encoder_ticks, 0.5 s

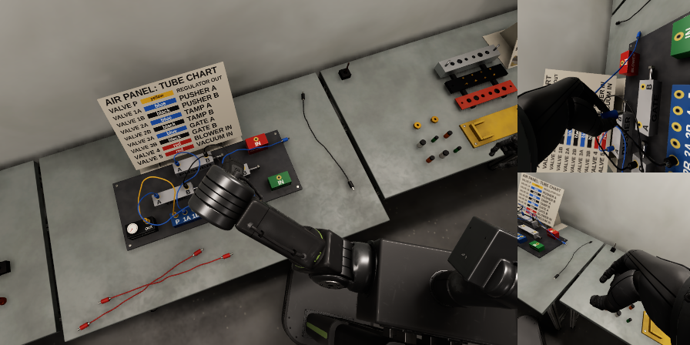R joints 125 77 -115 116 122 -56 6, 433 -219 380, -24 35 -91, 82 57 0, 15, tips 13 20 105, 13 58 105, 6 37 62, -8 34 55, -18 33 50. L joints -12 132 -54 130 153 34 -58, 322 520 200, 6 46 -89, -99 11 -1, 4, tips 15 -27 104, 13 -49 105, 5 -38 53, -9 -36 47, -18 -35 43. Torso joints 848. Base. Camera -24 353 1220, 34 7 -94, 18 -98 -1
3474,2919,740,3372,3439,1409,2120,15,13,20,105,13,58,105,6,37,62,-8,34,55,-18,33,50,1916,3553,1439,3528,3786,2437,1388,4,15,-27,104,13,-49,105,5,-38,53,-9,-36,47,-18,-35,43,848,0,0,2048

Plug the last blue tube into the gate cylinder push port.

3475,2921,741,3374,3439,1407,2121,14,13,21,105,13,58,105,5,37,62,-8,34,55,-18,33,50,1704,3423,1572,3356,3796,2591,1241,0,16,-41,100,15,-35,100,5,-38,53,-9,-36,46,-18,-35,43,848,0,0,2048
